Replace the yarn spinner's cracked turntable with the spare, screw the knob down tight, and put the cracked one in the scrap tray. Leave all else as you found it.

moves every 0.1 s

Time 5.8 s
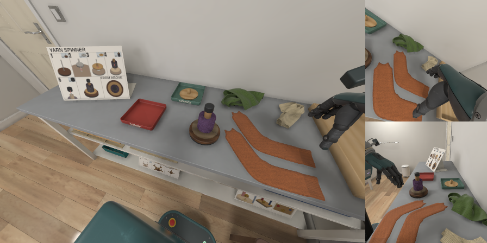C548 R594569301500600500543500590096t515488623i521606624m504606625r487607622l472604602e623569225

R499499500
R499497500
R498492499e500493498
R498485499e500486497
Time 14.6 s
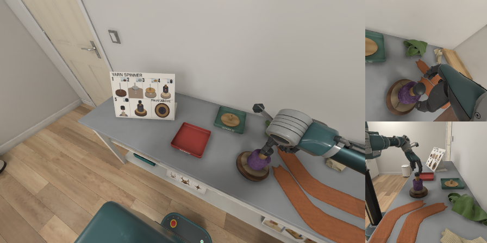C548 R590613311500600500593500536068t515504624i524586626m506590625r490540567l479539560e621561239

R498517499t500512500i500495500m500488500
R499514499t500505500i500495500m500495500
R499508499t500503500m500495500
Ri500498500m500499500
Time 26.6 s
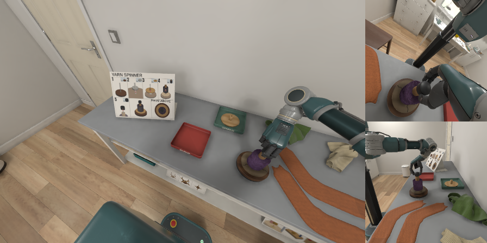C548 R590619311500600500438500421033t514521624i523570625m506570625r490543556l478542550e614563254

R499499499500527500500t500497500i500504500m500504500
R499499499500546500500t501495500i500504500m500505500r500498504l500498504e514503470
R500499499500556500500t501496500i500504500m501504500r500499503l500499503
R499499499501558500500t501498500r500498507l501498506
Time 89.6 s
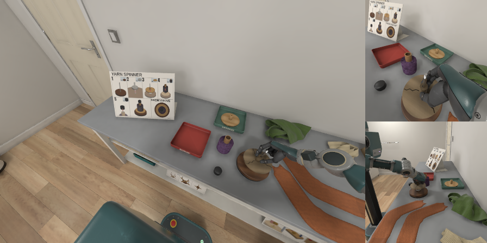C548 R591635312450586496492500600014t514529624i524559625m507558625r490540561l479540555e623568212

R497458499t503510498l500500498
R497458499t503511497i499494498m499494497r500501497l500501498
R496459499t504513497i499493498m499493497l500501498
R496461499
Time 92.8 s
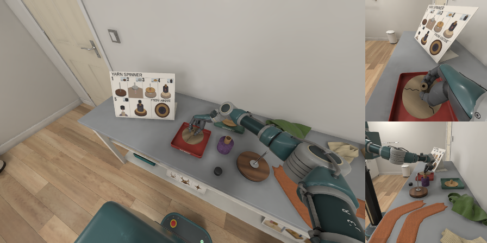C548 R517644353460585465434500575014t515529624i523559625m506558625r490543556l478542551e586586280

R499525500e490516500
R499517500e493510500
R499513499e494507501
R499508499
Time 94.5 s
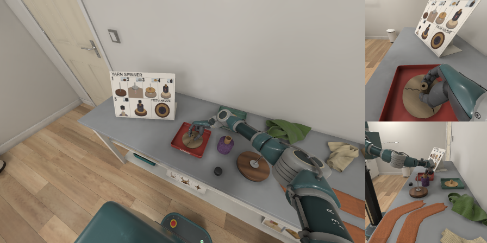C548 R517654353460585465433500574022t514525624i524562625m506562625r490543556l478542551e582591280

R499498500t500488500i500515500m500516500r500499503l501497503
R499489500t500485500i500518500m500519500r500498507l501498505
R500478500i500513500m500514500r500500504l500499503
R501462501t501495500r500499503l500500502
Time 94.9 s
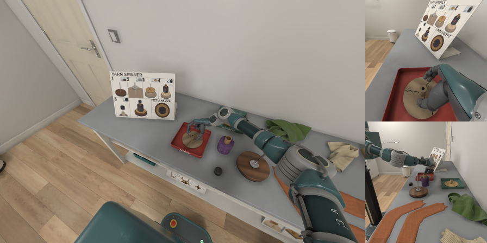C548 R517648353460585464433500574056t514510624i524581626m506582625r490541562l479539556e583589280

R503452502i500503500r500500502l500500502e512473502
R513452506500506500500r500500502e518470498
R524461510500515500500r500500502
R530475513499529500500r500500502l500500502
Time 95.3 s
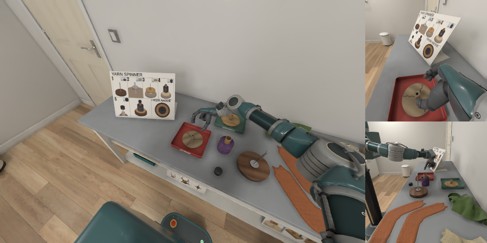C548 R524630357456585471444500583058t515510624i524583626m506583625r490541564l478539558e591578279

R530485513499538501500
R528494512500538501500r500500502e525470482
R525497512500534501500r500499501l501500501
R523499512500531501500
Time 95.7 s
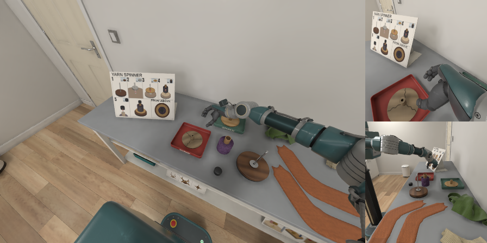C548 R535628363446584496492500600058t515510624i524583626m506583625r490540566l479539559e601566272

R522500511500526501500
R520499509500522501500e496468503
R517499507499520501500e499486500
R516499506500521501500e505506495
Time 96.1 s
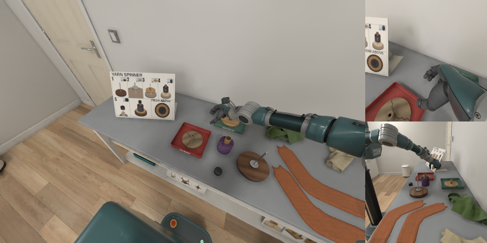C548 R543628367446583511520500598058t515510624i524583626m506583625r490540566l479539560e601554272

R521500510500527500500
R531500516500536500500
R538499521501543501500
R541499522502546501500e489520511
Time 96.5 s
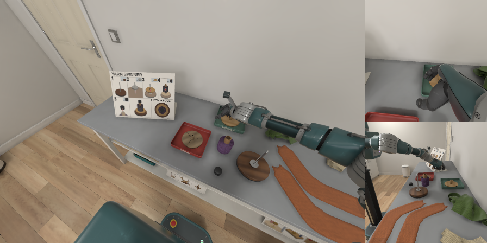C548 R558627375458582538568501573058t515510624i524583626m506583625r490540566l479539560e603564270

R539499523502546500500e480513519
R537498523501546500500e470511528
R534501522501546500500e462510532
R530502520501547500500e452512535
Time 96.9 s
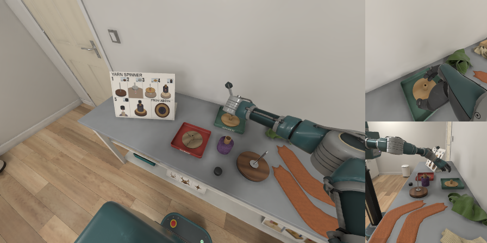C548 R573628384485581556597501526058t515510624i524583626m506583625r490540566l479539560e593568279

R526509516501540499500e449515533
R523518512500527500500
R518524508500514499500
R509525503500506500500
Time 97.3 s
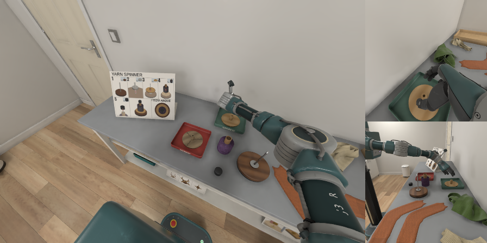C548 R585635390509581558599500484058t515510624i524583626m506583625r490540566l479539560e577575288

R500520500
hold
hold
R499499499
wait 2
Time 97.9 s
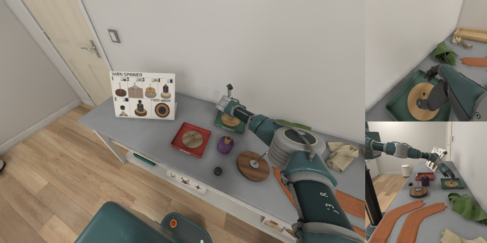C548 R585639390509581558599500484058t515510624i524583626m506583625r490540566l479539560e575578289

hold
R499507499t500503500i500497500m500498501
R499515499t500508500i500492500m500492501
R498524499t500502500i500499500m500499500
R498527499t500507499i500497499m500497499r500500499l500500499
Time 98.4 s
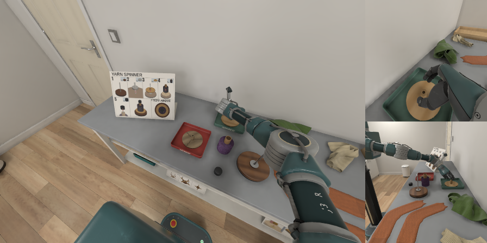C548 R585645390509581558599500484048t515515625i524578626m506578626r490540566l479539560e572581289

R497525499t500503500i500496500m500496500r500501500l500501500
R498519499t500504500i500495500m500495500l500500501
R498510499t500503500i500496500m500495500r500500501l500500501
Rt500503500i500499500m500499500
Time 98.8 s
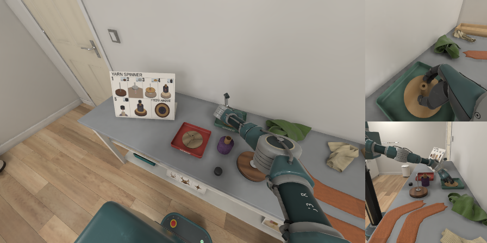C548 R585653390509581558599500484041t516519624i524575625m506575625r490541566l479539560e567587289

Rt500509499i500496500m500496499r500500498l500500498
Rt499500500i500499500m500499500r500500499l500500499
Rt500505499i500496499m500496499r500500499
Rt500496500i500501500m500501500r500500501
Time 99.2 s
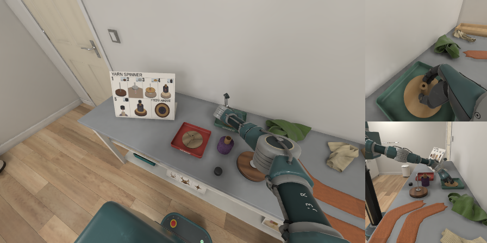C548 R584653390509581558599500484034t515523624i524572625m506572625r490540565l478539559e567587289

hold
hold
R499500498t500503500i500496500m500496500e498506499
R499500498500499499500e499507498
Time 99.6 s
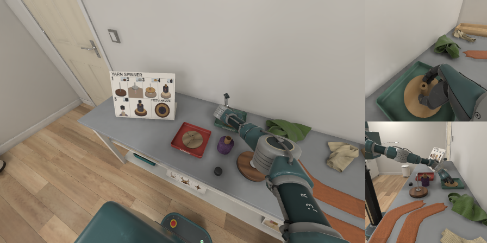C548 R584653390509581558599500484033t515523624i524571625m506571625r490540566l478539559e568587289

Ri500495500e499506497
R500498499500499500500t500503500i500496500m500496500
Ri500496500
R499500499500499500500t499502501i500496500m500496501
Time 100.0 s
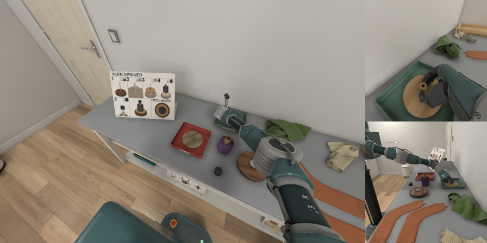C548 R585653390508581558599500485024t516526624i524565625m506566625r490540566l478539559e568588288

R499500499t499503500i500496500m500496500
Rt500503500i500496500m500496500
Rt500505500i500495500m500495500
Ri500495500m500496500
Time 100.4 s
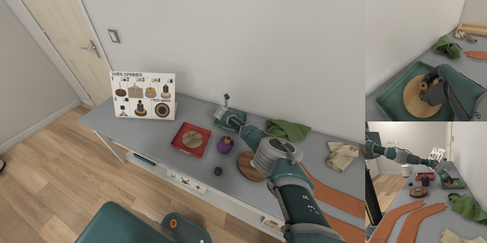C548 R585654390508581558599500486017t515529624i524561626m506561625r490540566l478539559e569589288

Rt500499500i500500499m500495500
Ri500501500m500495500
R499497499m500495500
R498488499t501508499i499496500m500500499
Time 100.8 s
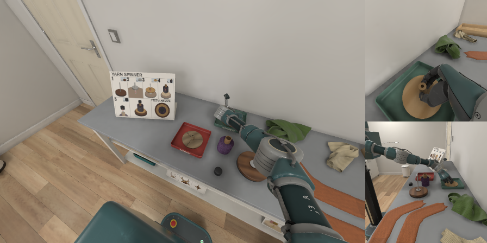C548 R585653390508581558599500486017t515527624i524562626m506557626r490540566l478539559e569588288

R498476499t501514497i499493498m500499498r500500497l501501498
R498460500t501509498i499495498
R499447499i499494498m500498499r500500497l501500497
R499438494500499500500t502507498m500497499r500500497l500500498
